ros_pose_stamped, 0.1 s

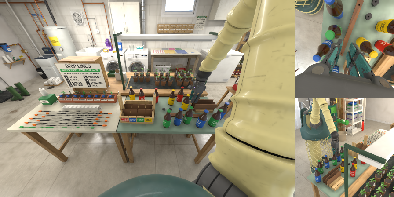R 516 -634 1019, 0 1 -100, 89 -45 0, 22. Base. Camera 127 -39 1515, 70 -34 -62, -44 -90 0
pose: {position: {x: 0.5165, y: -0.6344, z: 1.0192}, orientation: {x: -0.853, y: -0.523, z: -0.003, w: 0.001}}
gripper: {position: 0.0220}
base: {forward: 0.0000, left: 0.0000, turn_left: 0.000}

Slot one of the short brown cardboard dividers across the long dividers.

pose: {position: {x: 0.5138, y: -0.6883, z: 1.0167}, orientation: {x: -0.853, y: -0.523, z: -0.001, w: -0.002}}
